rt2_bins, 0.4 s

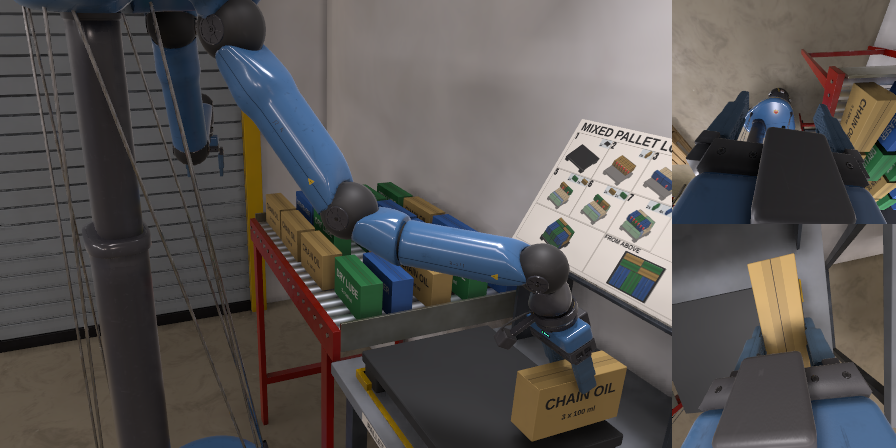R 486 -670 133, 42 -5 -91, -12 -99 0, 55. L 252 658 184, 0 0 -100, 94 -34 0, 94. Base. Camera -244 -1205 687, 44 83 -34, 88 -47 1

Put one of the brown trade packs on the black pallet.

0 128 128 124 128 128 128 133 128 128 128 128 128 128 0 128 128 128
